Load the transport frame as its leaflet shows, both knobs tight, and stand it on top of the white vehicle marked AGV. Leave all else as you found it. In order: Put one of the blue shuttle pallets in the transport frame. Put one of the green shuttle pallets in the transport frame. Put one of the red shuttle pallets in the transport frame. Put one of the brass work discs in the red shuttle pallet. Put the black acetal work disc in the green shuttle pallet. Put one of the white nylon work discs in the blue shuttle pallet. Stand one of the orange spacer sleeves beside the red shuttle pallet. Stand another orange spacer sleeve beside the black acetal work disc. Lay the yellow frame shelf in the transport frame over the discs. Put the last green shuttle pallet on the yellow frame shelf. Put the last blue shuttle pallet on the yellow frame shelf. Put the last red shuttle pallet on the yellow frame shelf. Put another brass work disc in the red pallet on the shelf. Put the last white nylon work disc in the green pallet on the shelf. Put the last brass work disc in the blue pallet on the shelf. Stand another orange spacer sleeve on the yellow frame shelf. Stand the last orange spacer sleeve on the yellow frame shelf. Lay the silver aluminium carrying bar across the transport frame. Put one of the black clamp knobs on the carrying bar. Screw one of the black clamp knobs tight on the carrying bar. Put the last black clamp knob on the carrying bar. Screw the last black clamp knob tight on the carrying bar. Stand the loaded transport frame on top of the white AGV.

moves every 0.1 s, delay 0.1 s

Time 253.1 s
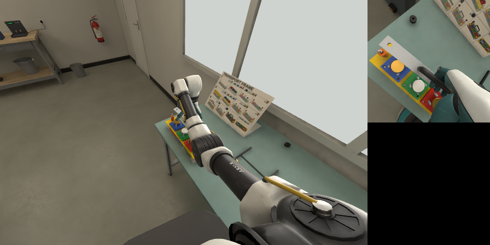C545 R498635387453580462563561548088t516480620i523581605m505584611r487579606l463613595e518599315 E478545

R472504494500507500500
R484508496500504500500
R494506498
hold
hold
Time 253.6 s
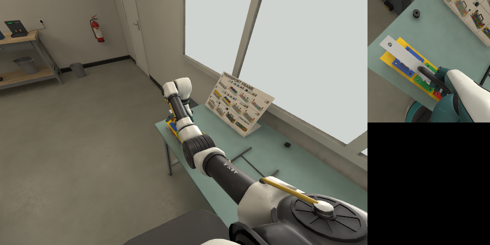C545 R490638386450579465566561544088t516480620i523581605m505584611r487579606l463613595e514599313 E478545

hold
hold
R499498498
hold
hold
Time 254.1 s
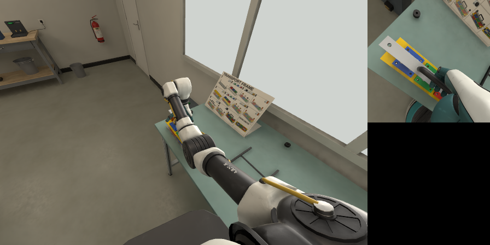C545 R490638386450579465566561544088t516480620i523581605m505584611r487579606l463613595e514599313 E478545

hold
hold
hold
hold
hold
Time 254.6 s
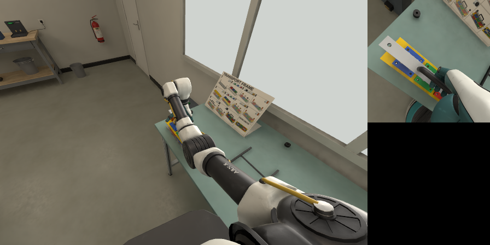C545 R490638386450579465566561544088t516480620i523581605m505584611r487579606l463613595e514599313 E478545

hold
R500501498
R500504498501500500500
hold
R500499498
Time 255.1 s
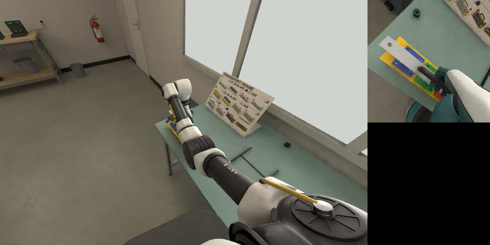C545 R490640386450579465566561544088t516480620i523581605m505584611r487579606l463613595e514600313 E478545

hold
hold
hold
hold
R500498499
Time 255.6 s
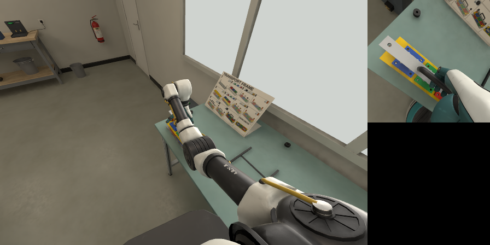C545 R490640386450579465566561544088t516480620i523581605m505584611r487579606l463613595e514600313 E478545

R500498499501499500500
hold
R500498498
hold
hold
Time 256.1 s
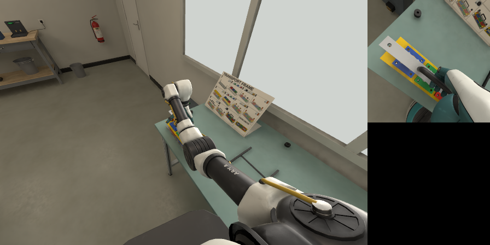C545 R490640386450579465565561545088t516480620i523581605m505584611r487579606l463613595e514601312 E478545

hold
hold
hold
hold
hold
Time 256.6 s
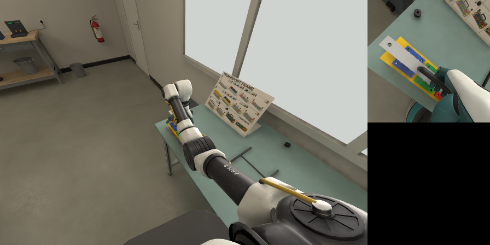C545 R490640386450579465565561545088t516480620i523581605m505584611r487579606l463613595e514601312 E478545

hold
hold
hold
R499501499
R499505499
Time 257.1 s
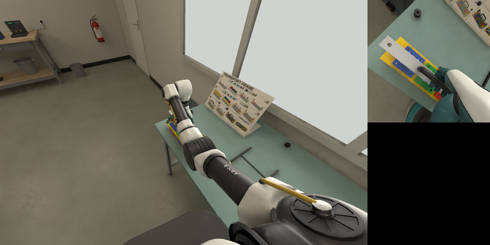C545 R490640386450579465565561545088t516480620i523581605m505584611r487579606l463613595e514601312 E478545

R499507499499500500500
R500506498
R500503499
hold
hold
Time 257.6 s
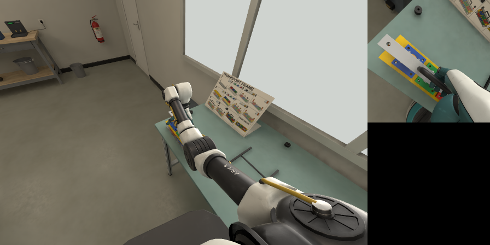C545 R490644386449579465565562544088t516480620i523580605m505584611r487579606l463613595e514601313 E478545

hold
R500494498
R500489498
R500487499
R499487499
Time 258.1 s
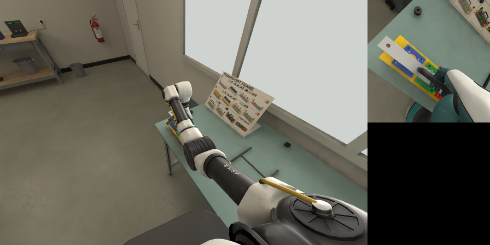C545 R490641386449579465565562544088t516480620i523581605m505584611r487579606l463613595e514600313 E478545

hold
R499495498
hold
hold
R500497499
